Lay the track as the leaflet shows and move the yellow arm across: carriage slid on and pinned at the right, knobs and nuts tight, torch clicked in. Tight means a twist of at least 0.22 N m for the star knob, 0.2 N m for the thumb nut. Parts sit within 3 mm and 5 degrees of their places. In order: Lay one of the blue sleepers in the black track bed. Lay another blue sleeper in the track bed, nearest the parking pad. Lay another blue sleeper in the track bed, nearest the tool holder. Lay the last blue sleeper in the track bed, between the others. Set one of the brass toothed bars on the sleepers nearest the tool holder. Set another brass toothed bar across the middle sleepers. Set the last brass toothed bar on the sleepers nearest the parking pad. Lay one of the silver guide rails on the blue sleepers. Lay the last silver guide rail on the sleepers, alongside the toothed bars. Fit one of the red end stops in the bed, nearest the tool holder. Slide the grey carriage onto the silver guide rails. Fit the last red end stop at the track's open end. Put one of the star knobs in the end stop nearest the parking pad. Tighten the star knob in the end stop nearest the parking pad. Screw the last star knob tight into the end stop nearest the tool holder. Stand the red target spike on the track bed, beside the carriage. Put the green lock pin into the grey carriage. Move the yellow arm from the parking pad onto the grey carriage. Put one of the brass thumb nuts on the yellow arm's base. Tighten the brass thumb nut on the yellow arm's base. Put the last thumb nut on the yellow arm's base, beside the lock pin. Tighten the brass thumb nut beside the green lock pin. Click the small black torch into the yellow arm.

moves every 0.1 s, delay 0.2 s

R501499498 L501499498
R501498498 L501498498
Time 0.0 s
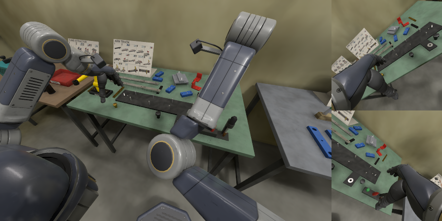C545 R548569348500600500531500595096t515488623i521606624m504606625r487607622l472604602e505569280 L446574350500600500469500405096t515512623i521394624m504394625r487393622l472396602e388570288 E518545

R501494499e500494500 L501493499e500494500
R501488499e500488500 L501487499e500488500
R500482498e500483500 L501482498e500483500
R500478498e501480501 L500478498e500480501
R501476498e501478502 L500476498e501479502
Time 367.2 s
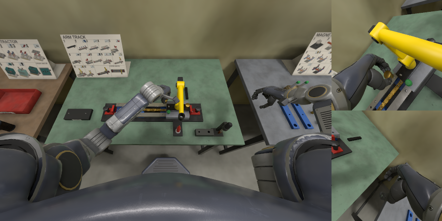C562 R629640335500600500474500597043t515518624i524576625m506575625r490541566l479539560e621588235 L502650345501600500462500408019t514470624i523437625m505435626r490457556l478459551e430623277 E500562

L499508498500500500500
L499503499
hold
hold
hold
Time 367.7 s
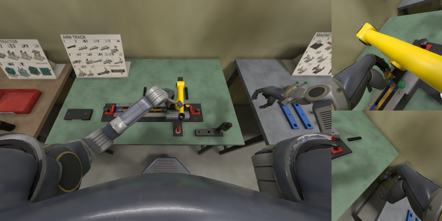C562 R629640335500600500474500597043t515518624i524576625m506575625r490541566l479539560e621588235 L506655343501600500460500408019t514470624i523437625m505436626r490457556l478459551e432623276 E500562

L499501499
L499503499501500501500
L499504498
L499505498500500501500
L499507499
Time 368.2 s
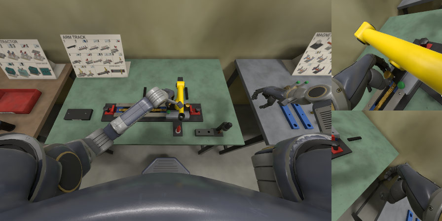C562 R629640335500600500474500597043t515518624i524576625m506575625r490541566l479539560e621588235 L506656343500600500460500408019t514470624i523437625m506436626r490457556l478459551e432624276 E500562

L499507499
L499505499
hold
Lt503475491
hold
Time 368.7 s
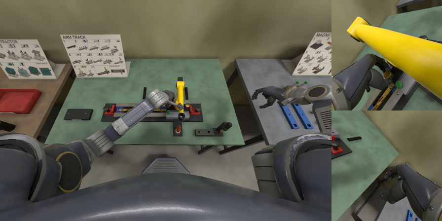C562 R629640335500600500474500597043t515518624i524576625m506575625r490541566l479539560e621588235 L507659343499600500460500408019t514470624i523437625m506436625r490457556l478459551e432624275 E500562

hold
Lt501487496i499505498m500507497
Lt499500500i500501500m500501500
Lt500502500i500499500m500498500
Lt500503500i500497500m500497500
L498501499t500503500i500496500m500496500
hold
Lt500502500
Li500500501r500501502l500501501
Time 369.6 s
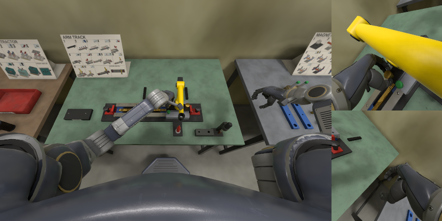C562 R629640335500600500474500597043t515518624i524576625m506575625r490541566l479539560e621588235 L506659343499600500460500408026t514474625i523433625m506433626r490457556l478459551e432624275 E500562

L500499499500496498500r500502506l501502505
L499499499500489496500m501500500r500502504l500501504
L498499499500485494500t501500500i500499500r500502507l501501506
L498499499500483494500i500499500
L497499499500483494500r500501505l501501504
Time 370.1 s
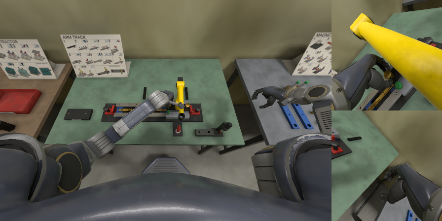C562 R629640335500600500474500597043t515518624i524576625m506575625r490541566l479539560e621588235 L506659343503600500470501404029t514475625i524432626m506431626r490459560l478460555e433625273 E500562

L498499499499483494500l500500502
L498499499499483494500
L498499498500483494500e504501498
L497499498500483494500
L498499499500483494500
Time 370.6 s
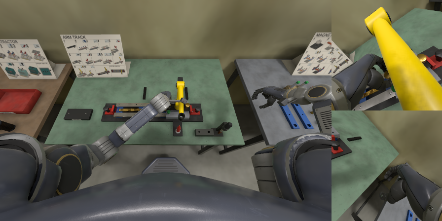C562 R629640335500600500474500597043t515518624i524576625m506575625r490541566l479539560e621588235 L506659343515599502503502400029t515475625i524431626m507431626r490460566l478461559e437627269 E500562

L498499499500487495500
hold
L499500499500499500500
hold
hold
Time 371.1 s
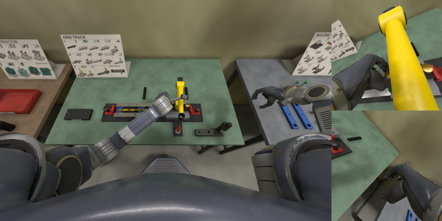C562 R629640335500600500474500597043t515518624i524576625m506575625r490541566l479539560e621588235 L506659343522597506525500403029t515475625i524431626m507431626r490460566l478461559e439628268 E500562

L488499503
L479499505
L487499492
L503499478
L522500486500500500500
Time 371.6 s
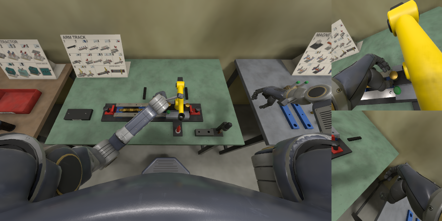C562 R629640335500600500474500597043t515518624i524576625m506575625r490541566l479539560e621588235 L501659344521598506525500403030t515476625i524431626m507431626r490460566l478461559e438629266 E500562

L533500502
L525501516i501506499
L504501522i500504499m500504499e499491525
L478499513i500501500
L464498495
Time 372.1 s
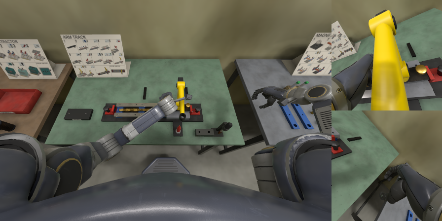C562 R629640335500600500474500597043t515518624i524576625m506575625r490541566l479539560e621588235 L511659345521598506525500403030t515475625i524431626m507430626r490460566l478461559e441627272 E500562

L473498480t495497499i500499500
L493498475t492493499
L520500486
L535501503t500499500
L526501517i500506499
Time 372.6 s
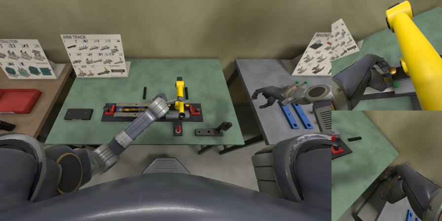C562 R629639335500600500474500597043t515518624i524576625m506575625r490541566l479539560e622588235 L503658340522597506525500403031t515475624i524427626m506432625r490460566l478461559e439630262 E500562

L505500522
L479499511i500501500e491500496
L464498494e487508472
L473499480e494510466
L493499476t491494499
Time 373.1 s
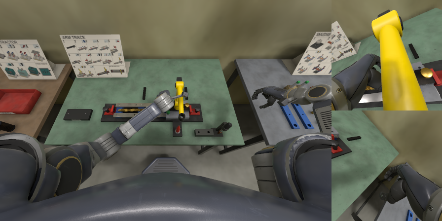C563 R628640335499600500474500597043t515518624i524576625m506575625r490541566l479539560e620588234 L505659346522597505524500403032t522478625i524432625m506431625r490460566l478461559e438627272 E500562

L520500486t497497499
L534501503t499499500
L526501517t501500500i500506499
L505500522
L479498511
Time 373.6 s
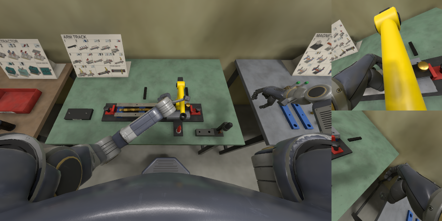C562 R629640335500600500474500597043t515518624i524576625m506575625r490541566l479539560e622588235 L510659342521598506525500403031t514475624i524430625m506428626r490460566l478461559e441628269 E500562

L464498493
L473498479e493510467
L493498476t492493499
L520501487t497497499
L535501504t499499500i500501500
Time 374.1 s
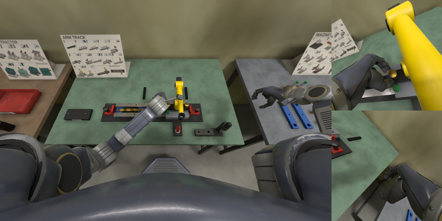C562 R628640335500600500474500597043t515518624i524576625m506575625r490541566l479539560e621588235 L501659343522597506525500403031t517478625i524432625m506431625r490460566l478461559e437629264 E500562

L527501516t501500500i500506500
L505500521i500503500
L478499511i500501500
L464498494
L474499479t495499500i500499500e494510468
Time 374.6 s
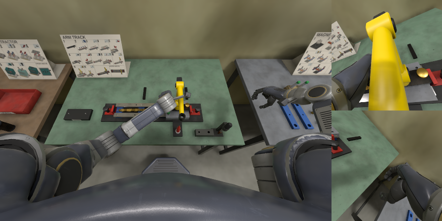C563 R629640335499600500474500597043t515518624i524576625m506575625r490541566l479539560e621588234 L510659346521598505525500403029t515475624i524432626m506431625r490460566l478461559e440626274 E500562

L493499476t491494499
L520500487
L535501504t500499500
L526501517i500506499
L505500521
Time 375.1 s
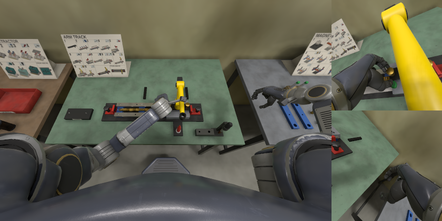C562 R629640335500600500474500597043t515518624i524576625m506575625r490541566l479539560e622588235 L507659341521597506525501403032t514475624i524426626m506430626r490460566l478461559e440629266 E500562

L479498510
L464498494e487508472
L473499480
L493498476t492493498
L520500487
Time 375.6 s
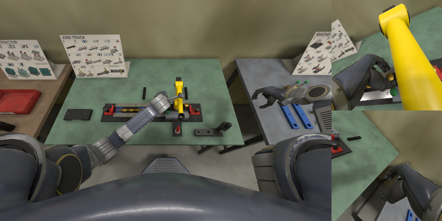C562 R628640335499600500474500597043t515518624i524576625m506575625r490541566l479539560e620588235 L501659344521598505525500403034t519481626i523432625m506431625r490460566l478461559e437628268 E500562

L535501504t500499500i500501500
L527501516
L505500521i500503500
L479498511i500501500
L464498494e487509473
